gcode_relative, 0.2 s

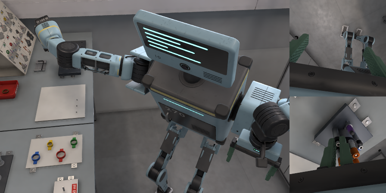R 53 -806 88, -13 15 -98, -98 -17 11, 9. L 319 292 244, 0 0 -100, 0 -100 0, 110. Base. Camera 909 260 951, -65 -38 -66, -53 85 3

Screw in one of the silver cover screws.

T1 G91 G1 X1.1 Y0.6 Z-0.7 A2.3 B-3.4 C19.8 S23.9
